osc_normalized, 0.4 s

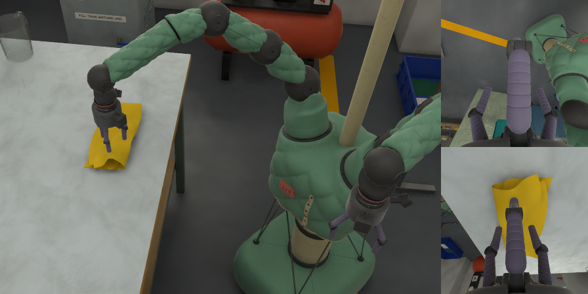R 591 -430 896, 0 0 -100, 96 -28 0, 63. L 369 302 1045, 0 0 -100, 0 -100 0, 102. Camera 1048 569 2027, -46 -50 -73, -77 64 4

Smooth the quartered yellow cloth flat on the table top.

[0.046, -0.028, -0.164, 0.005, -0.003, 0.001, -0.24, 0.000, 0.000, 0.000, 0.000, 0.000, 0.000, -1.00]
